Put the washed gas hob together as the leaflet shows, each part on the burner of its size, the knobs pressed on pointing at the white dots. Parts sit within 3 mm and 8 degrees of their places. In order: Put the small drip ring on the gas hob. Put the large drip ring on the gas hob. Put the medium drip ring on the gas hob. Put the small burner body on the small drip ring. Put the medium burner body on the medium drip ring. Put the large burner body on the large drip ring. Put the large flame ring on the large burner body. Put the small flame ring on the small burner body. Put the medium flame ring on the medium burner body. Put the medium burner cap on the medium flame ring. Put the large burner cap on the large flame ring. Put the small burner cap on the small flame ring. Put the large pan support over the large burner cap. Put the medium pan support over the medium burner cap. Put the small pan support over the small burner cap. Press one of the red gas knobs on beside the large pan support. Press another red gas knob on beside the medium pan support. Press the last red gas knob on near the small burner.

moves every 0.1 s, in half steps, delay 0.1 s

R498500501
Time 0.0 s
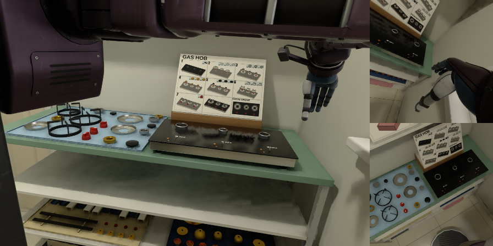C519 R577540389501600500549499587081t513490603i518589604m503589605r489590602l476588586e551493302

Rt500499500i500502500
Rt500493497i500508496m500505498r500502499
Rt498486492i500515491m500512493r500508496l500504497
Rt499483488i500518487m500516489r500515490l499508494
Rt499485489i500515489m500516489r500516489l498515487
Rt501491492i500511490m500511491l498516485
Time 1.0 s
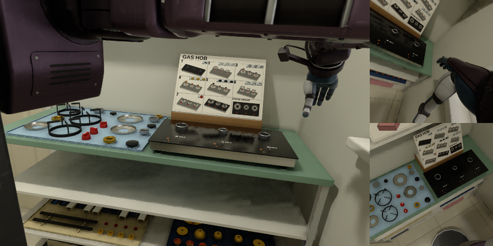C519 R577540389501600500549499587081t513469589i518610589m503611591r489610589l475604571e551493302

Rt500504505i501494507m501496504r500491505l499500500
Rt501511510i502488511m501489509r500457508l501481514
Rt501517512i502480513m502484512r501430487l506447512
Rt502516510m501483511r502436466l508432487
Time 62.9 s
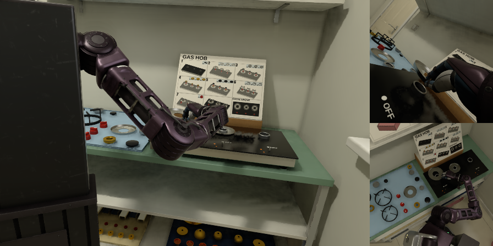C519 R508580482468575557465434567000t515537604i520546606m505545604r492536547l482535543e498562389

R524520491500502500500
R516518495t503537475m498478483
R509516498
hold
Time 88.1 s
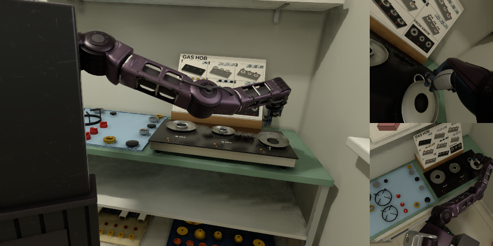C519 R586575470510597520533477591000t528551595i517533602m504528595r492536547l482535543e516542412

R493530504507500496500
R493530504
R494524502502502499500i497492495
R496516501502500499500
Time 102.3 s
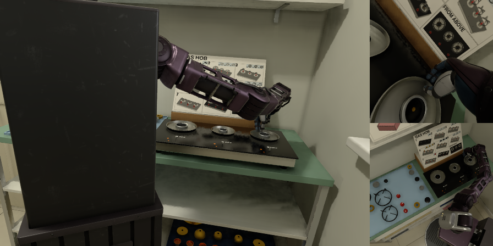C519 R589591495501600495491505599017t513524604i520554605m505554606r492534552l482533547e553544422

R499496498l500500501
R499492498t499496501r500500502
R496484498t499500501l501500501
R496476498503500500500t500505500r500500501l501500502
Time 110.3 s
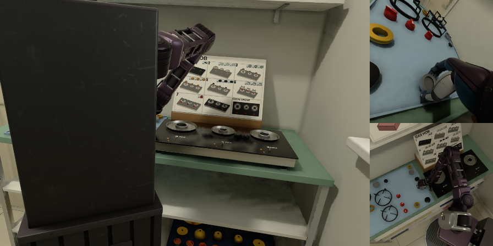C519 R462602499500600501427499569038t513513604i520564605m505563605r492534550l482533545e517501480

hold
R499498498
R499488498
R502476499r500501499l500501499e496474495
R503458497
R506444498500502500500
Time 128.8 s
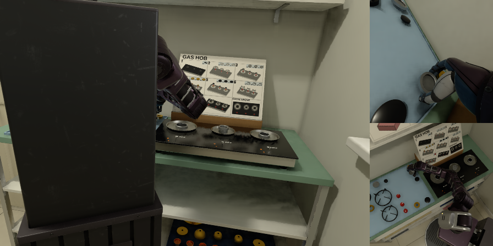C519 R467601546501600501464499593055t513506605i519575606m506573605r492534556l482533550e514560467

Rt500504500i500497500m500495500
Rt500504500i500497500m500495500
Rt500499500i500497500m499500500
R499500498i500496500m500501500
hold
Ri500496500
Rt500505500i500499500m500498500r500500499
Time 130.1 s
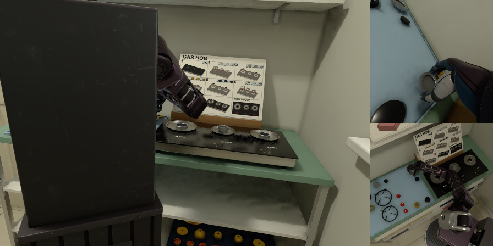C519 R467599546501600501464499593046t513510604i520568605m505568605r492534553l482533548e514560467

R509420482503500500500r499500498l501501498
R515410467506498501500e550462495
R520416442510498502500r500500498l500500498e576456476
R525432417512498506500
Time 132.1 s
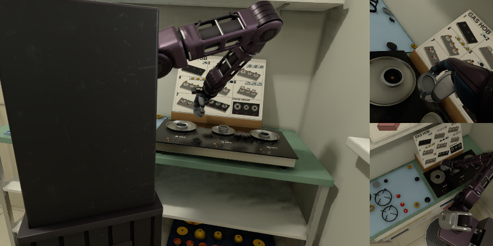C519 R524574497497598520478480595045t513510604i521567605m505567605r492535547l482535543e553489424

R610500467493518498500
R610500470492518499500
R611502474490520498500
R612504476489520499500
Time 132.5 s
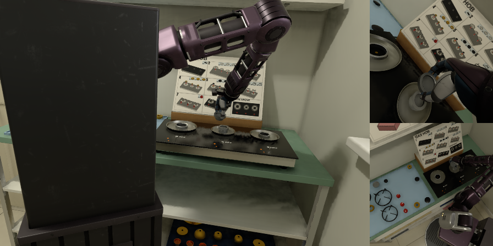C519 R545575491499599516489484598045t513510604i521567605m505567605r492535547l482535543e554489413

R610506477489520499500
R609508478489520499500
R602508479490518500500
R590510481492516499500
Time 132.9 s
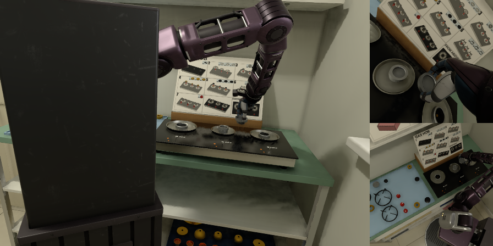C519 R567576486501600508502492600045t513510604i521567605m505567605r492535547l482535543e554489412

R579512482492514499500
R564516484492512499500
R552520488494510499500
R535520492497508500500
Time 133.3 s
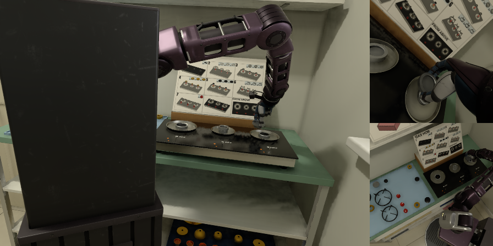C519 R584579482501600503511497599045t513510604i521567605m505567605r492535547l482535543e556493415

R521520494
R509514495499502498500
hold
hold
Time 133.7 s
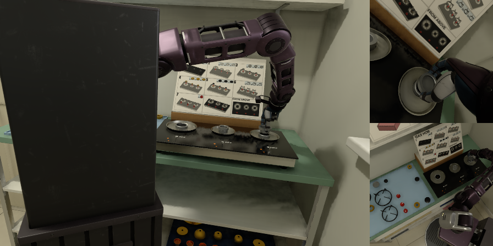C519 R589583481501600501515499599045t513510604i521567605m505567605r492535547l482535543e557497416

hold
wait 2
R497498503
hold
hold
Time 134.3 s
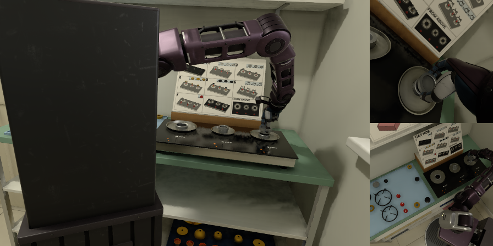C519 R590583481501600501515499599045t513510604i521567605m505567605r492535547l482535543e557497416

hold
R496500501499500498500
R496502501
R496502501499500498500
R497504500
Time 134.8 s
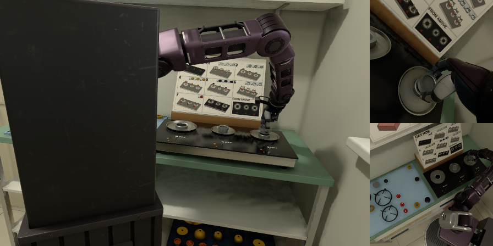C519 R589584481502600500515499599045t513510604i521567605m505567605r492535547l482535543e556497417

R497506500
R497510500
R497510500
R497510500
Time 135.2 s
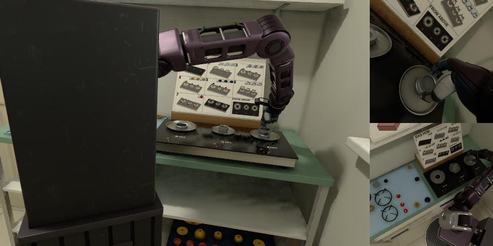C519 R589585481502600500515499599045t513510604i521567605m505567605r492535547l482535543e557498417

R497510500499500498500
R498510501
R497506503
hold
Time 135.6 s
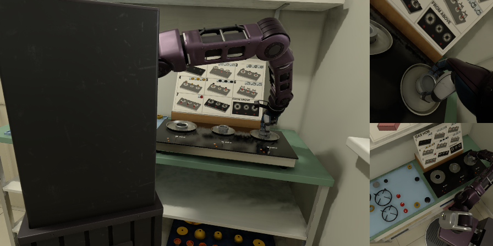C519 R590587481502600500515500599045t513510604i521567605m505567605r492535547l482535543e557499418

hold
R497502500t501508499i499496500m500496499
Rt500499500i500499500m500499500
Rt500498500i500502500m500502500
Rt500496500i500504500m500504500
Rt500491500i500511500m500511500r500500501l500500501
Rt500490500i500511500m500511500r500499504l500499503
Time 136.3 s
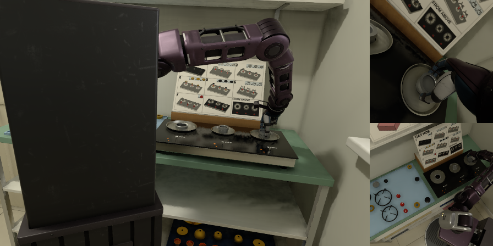C519 R589588481502600500515500599050t513507604i521569605m505569605r492535547l482535543e557500418

Rt500494500i499507500m500507500r500499503l500499502
Rt500499500r500499505l500499504
Rr500499504l500499503
R497496500l500499503
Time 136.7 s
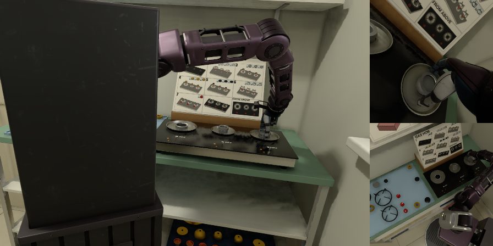C519 R589588481502600500515500599068t513499604i520579605m505579605r492534551l482534546e557500418

R497494500r500500502l501500502
R497490500
R498484501r500500501
R498478501l500500501
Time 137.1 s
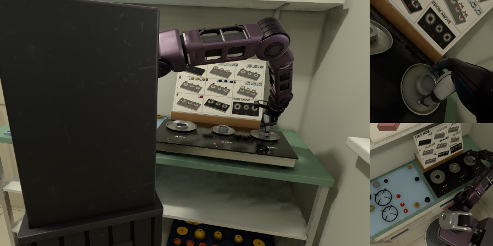C519 R589587481502600500515500599067t513500604i520579605m505579605r492534555l482533549e557499418

R497474500
R496474501
R496478501
hold
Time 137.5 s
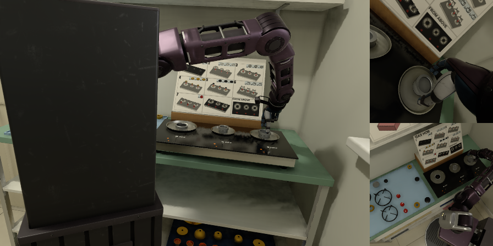C519 R589583481502600500515500599067t513500604i520579605m505579605r492534555l482533550e556496417

hold
hold
B500501500
B504506500
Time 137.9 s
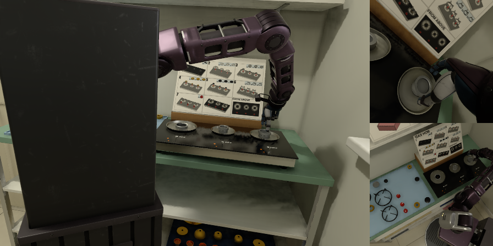C519 R589581481502600500515500599067t513500604i520579605m505579605r492534555l482533550e556495417

B511517500
B520530500
B526541501
R488494502 B531548501
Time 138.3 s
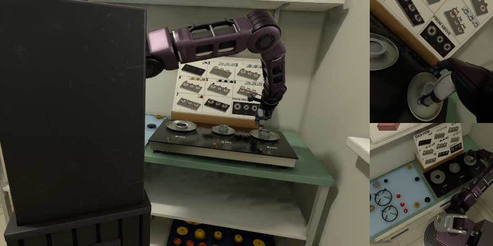C519 R580582483502600500515500599067t513500604i520579605m505579605r492534555l482533550e548494419

B533553501
B533551500
B530547500
B525539500
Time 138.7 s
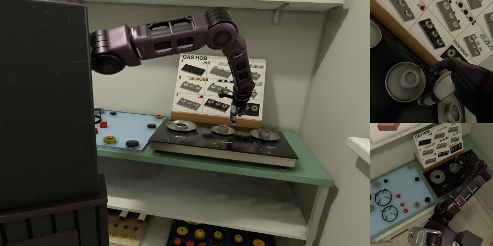C519 R554581488502600500515500599067t513500604i520579605m505579605r492534555l482533550e524495424

B518529501
B511516500
hold
hold
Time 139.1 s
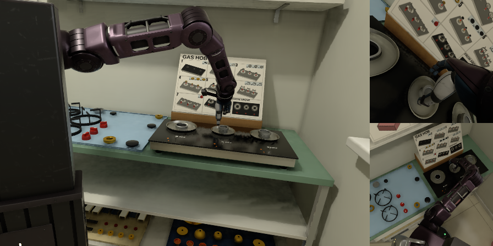C519 R542581491503600500515500599067t513500604i520579605m505579605r492534555l482533550e509495427

hold
hold
hold
hold
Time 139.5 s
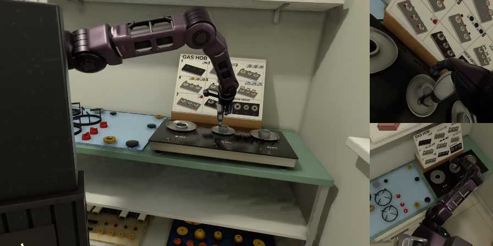C519 R543581491502600500515500599067t513500604i520579605m505579605r492534555l482533550e510495427

hold
hold
hold
Re497494515
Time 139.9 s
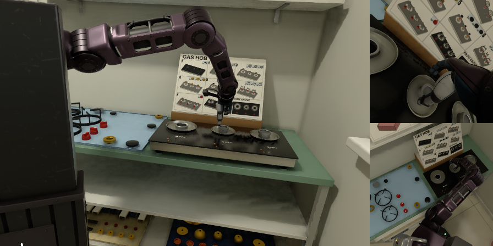C519 R543581491502600500515500599067t513500604i520579605m505579605r492534555l482533550e510495427

Re495488525
Re493486529
Re493488529
Re491488530
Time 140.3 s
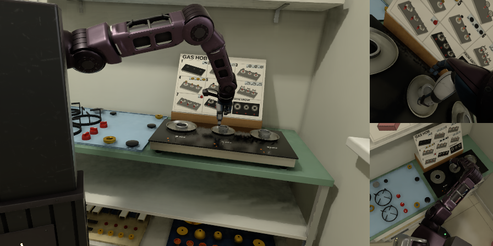C519 R543581491502600500515500599067t513500604i520579605m505579605r492534555l482533550e509493430

R497498500t500498500i500502500m500502500e492488532
R490490503
R481480505502498499500
R462474510503496500500
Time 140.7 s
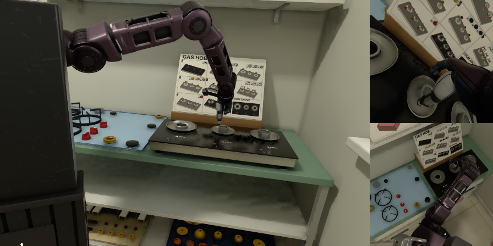C519 R542580491502600500514500599070t513498604i520581605m505581606r492534555l482533550e507490435

R446470516504494499500
R425474522506490501500
R406476527507486499500
R393482533507484499500
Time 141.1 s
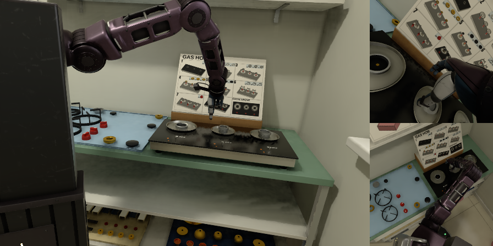C519 R531575494503600503509497599071t513498604i520581605m506581605r492534555l482533550e505484432

R391488537507482499500
R389492539508482501500
R391492537507482502500
R391494537507484502500
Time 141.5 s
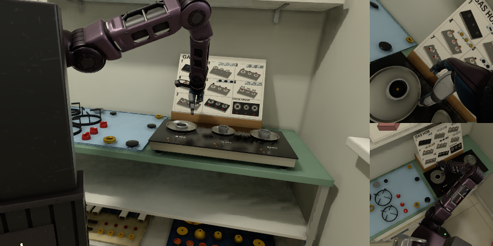C519 R511573501503600508498492600071t513498604i520581605m506581605r492534555l482533550e505483428

R388498540507482502500
R385500542507482502500
R386500544507484502500
R389500544506484501500
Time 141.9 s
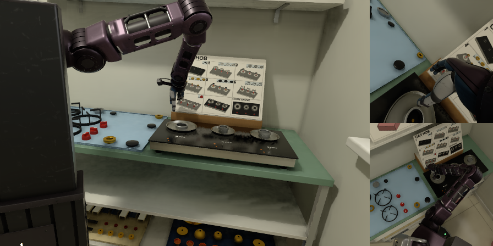C519 R490572509500599513487487598071t513498604i520581605m506581605r492534555l482533550e507487431

R391502547504484502500
R391502547501484502500
R391504550501486502500
R391502550501486502500
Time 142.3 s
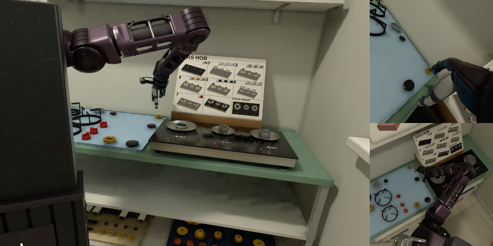C519 R469573518498599514477485596071t513498604i520581605m506581605r492534555l482533550e507494440

R392502552500488500500
R396500553500488500500
R396500553499488498500
R398502555497490500500
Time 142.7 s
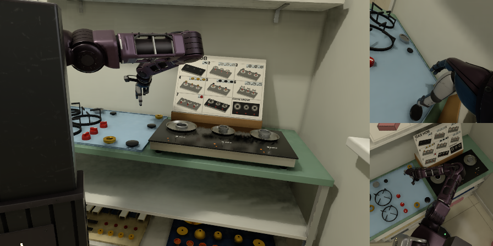C519 R449573527497599514469486594071t513498604i520581605m505581605r492534555l482533550e506508453

R397502558496490498500
R398504562496492498500
R401504562496492498500e414586578
R403504564496494498500
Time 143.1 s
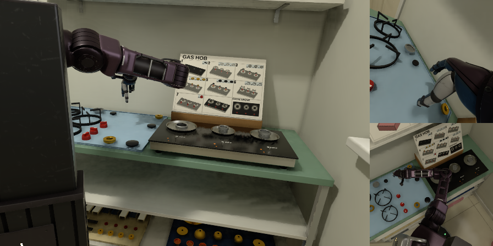C519 R430574539497599510464489592071t513498604i520581605m505581605r492534555l482533550e496533467

R404504566496494498500
R406510569495496497500
R409516569495496497500
R409520569
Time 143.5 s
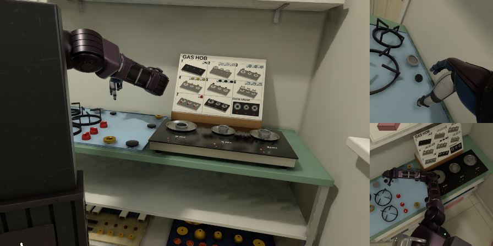C519 R412576551498600506460494591071t513498604i520581605m505581605r492534555l482533550e476544481

R408524567497500497500
R413532564497500497500
R420540563497500497500
R438550553499500498500
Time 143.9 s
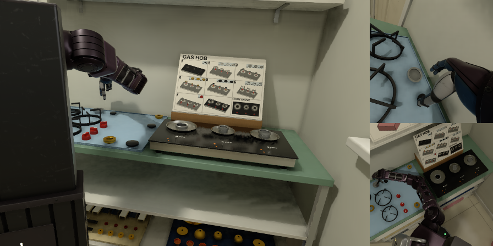C519 R395581564500600502458498591071t513498604i520581605m505581605r492534555l482533550e454546491

R456556538
R476558522502502499500
R490556510
R498546504
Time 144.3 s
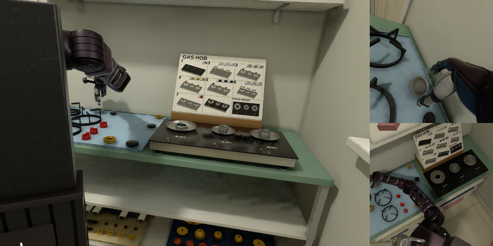C519 R387591571501600501458500591071t513498604i520581605m505581605r492534555l482533550e436545494

R500536500
R502520499
hold
hold
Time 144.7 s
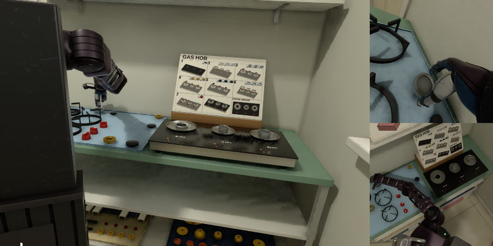C519 R387598572501600501459499591071t513498604i520581605m505581605r492534555l482533550e433547493

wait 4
R499498496
hold
hold
R500498497
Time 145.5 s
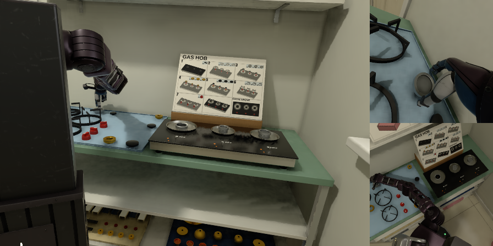C519 R387598572501600501459499591071t513498604i520581605m505581605r492534555l482533550e433547493

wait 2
R499502498
R499508498
R496512498
R496512498
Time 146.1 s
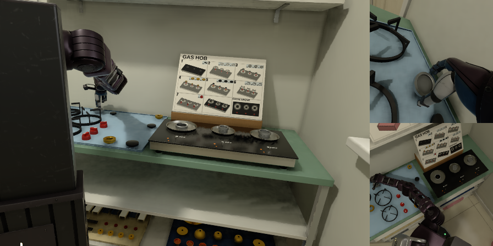C519 R387599572501600501459499591071t513498604i520581605m505581605r492534555l482533550e433547493

R495510497
R497508497
R499504496
hold
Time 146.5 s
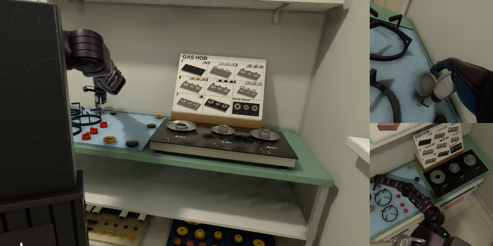C519 R387601572501600501459499591071t513498604i520581605m505581605r492534555l482533550e431548493

hold
hold
Rt500505500i500495500m500495500
hold
Rt500505500i500495500
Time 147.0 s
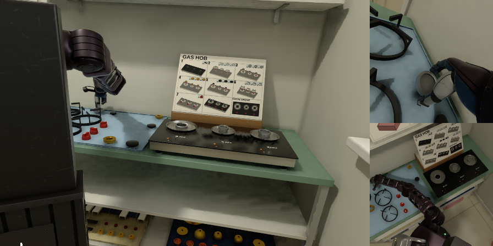C519 R387601571501600501459499591066t513500605i520579605m505579605r492534555l482533550e432548492

Rt500505500i500495500m500495500
Rt500505500i500495500m500495500
Rt500505500i500495500m500495500
Rt499500500i500499500m500495500
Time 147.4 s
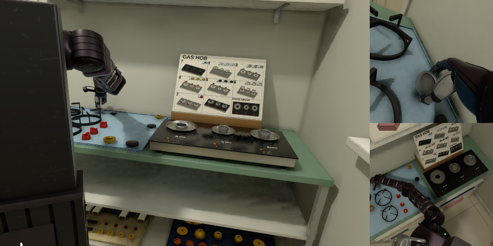C519 R387601572501600501459499591056t513504604i520573605m505572606r492534555l482533550e432548492

Rt500506500i500497500m500498499
Rt501514500i500494500m500495499r500500498l500500498
Rt501521498i499491500m500493498
Rm500492499r500500497
Rt501519498i499489500m500490499l501500498
Rr500500498
Rr500500498l501500498
hold
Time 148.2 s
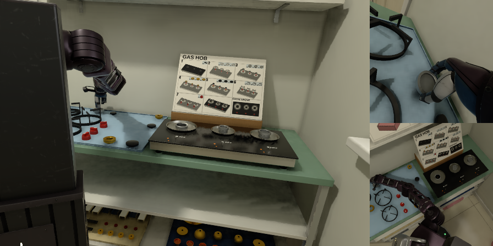C519 R387601572501600501459499591053t513507605i520573605m505572605r492534552l483533547e432548492

Rr500500498l500500498
R499490498
R499476498r500500498l500500498
R500456497
R503440497
